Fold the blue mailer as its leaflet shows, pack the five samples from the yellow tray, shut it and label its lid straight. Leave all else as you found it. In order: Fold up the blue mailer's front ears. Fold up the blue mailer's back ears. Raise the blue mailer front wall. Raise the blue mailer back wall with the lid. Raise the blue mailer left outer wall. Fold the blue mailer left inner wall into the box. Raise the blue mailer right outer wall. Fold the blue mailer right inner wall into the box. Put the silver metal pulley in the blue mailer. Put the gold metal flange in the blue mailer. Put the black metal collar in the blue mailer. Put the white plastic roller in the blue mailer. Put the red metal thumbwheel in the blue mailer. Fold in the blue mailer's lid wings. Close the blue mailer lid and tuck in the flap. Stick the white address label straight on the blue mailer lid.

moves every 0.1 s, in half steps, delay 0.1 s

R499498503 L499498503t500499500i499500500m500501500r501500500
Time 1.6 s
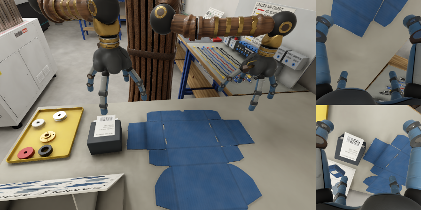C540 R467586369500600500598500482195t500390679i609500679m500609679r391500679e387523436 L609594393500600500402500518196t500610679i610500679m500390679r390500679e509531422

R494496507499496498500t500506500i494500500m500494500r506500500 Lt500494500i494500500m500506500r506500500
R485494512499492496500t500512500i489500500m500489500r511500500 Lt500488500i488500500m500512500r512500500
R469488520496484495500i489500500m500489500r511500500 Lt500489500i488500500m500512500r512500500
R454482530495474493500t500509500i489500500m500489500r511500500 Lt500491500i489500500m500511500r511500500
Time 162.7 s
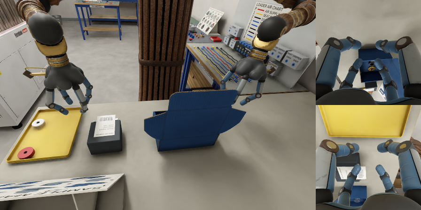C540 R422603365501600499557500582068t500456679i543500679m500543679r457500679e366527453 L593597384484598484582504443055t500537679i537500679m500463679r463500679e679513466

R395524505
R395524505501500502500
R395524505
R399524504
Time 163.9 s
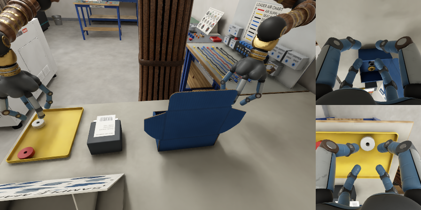C540 R378614366500600500557500582068t500456679i543500679m500543679r457500679e360525468 L593597384485598484582504443055t500537679i537500679m500463679r463500679e679513466

R498516501t500504499i494500498m500495498r505500499
R497534499t500502500i498500500m500498500r502500500
R497552499
R497560497
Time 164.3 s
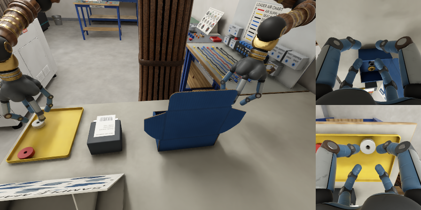C540 R378620366500600500557500582062t500459679i540500679m500541678r460500678e361525467 L593597384485598484582504443055t500537679i537500679m500463679r463500679e679513466

R499554498
R501540502
R501520504
R501504504
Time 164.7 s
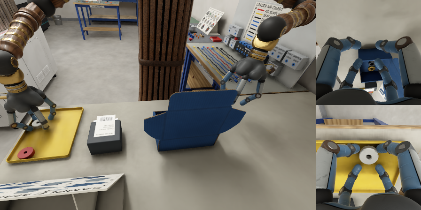C540 R377631365500600500557500582063t500458679i540500679m500541679r459500679e364531465 L593597383485598484582504443055t500537679i537500679m500463679r463500679e679513466

Ri502500500
Rt500503500i498501500m500497500r502500500
Rt500509500i492501500m500492500r508500500
Rt500512500i489500500m500488500r512500500
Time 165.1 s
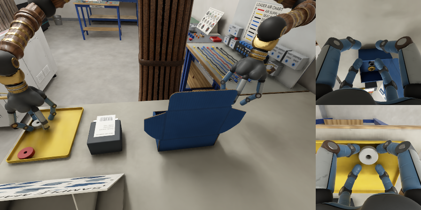C540 R377631365500600500557500582061t500460679i540500679m500540679r460500679e364532465 L593597384485598484582504443055t500537679i537500679m500463679r463500679e679513466

Rt500512500i488500500m500488500r512500500
Rt500497500i503500500m500488500r512500500
Rt500503498i496500498m500496498r504500498
Rt500510495i487500494m500488494r511500494
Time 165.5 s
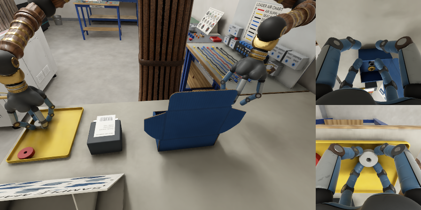C540 R377630365500600500557500582045t500466680i534500680m500531680r470499680e364531466 L593597384485598484582504443055t500537679i537500679m500463679r463500679e679513466

R501504502t500519492i476500489m499483489r517501489
R501500502t500518492i475499488m499479489r521501489
R501490504m500478489
R503474503
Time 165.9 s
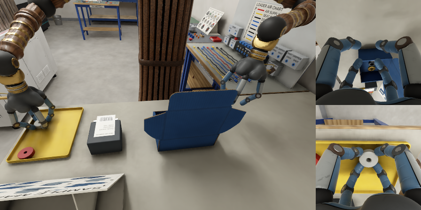C540 R377631365500600500557500582042t500469678i532501678m500530678r471500678e364532466 L593597384485598484582504443055t500537679i537500679m500463679r463500679e679513466

R503454501
R501444502
R499460503
R501484504502500499500
